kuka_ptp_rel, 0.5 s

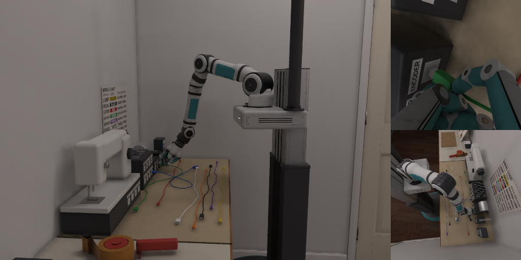R joints 44 66 100 -57 -26 -122, 543 -337 36, 57 -4 -82, -61 65 -45, 22, tips 0 24 113, 7 -3 131, -17 -16 87, -6 7 131, -27 -9 147. Torso joints 814. Base. Camera 384 1657 561, -1 -99 -15, -100 1 0

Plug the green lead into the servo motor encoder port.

PTP_REL {A1 -0.42, A2 0.08, A3 -0.80, A4 -0.76, A5 0.49, A6 1.29}
GRIP(18.3)
